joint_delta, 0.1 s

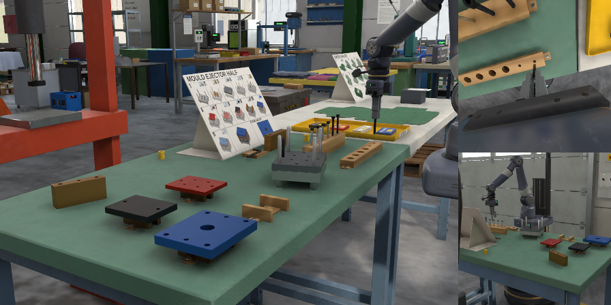R joints 27 22 105 0 53 -26, 382 -162 970, 0 0 -100, -1 -100 0, 7. Torso joints 513. Base. Camera -66 1542 1252, 50 -83 -23, -86 -51 -1

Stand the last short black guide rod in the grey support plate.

R481479501500520519493 B500500500
